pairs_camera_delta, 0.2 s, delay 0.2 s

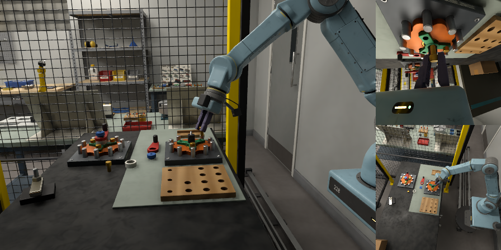R 46 8 835, -37 93 0, 52 20 -83, 15. Base. Camera 318, -3 -96 -27

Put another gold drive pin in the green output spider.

position x=-2 y=+10 z=+14 rotation rx=+0.4 ry=-0.1 rz=+0.1 grip=-15 | base forward=+0 left=+0 turn_left=+0.0
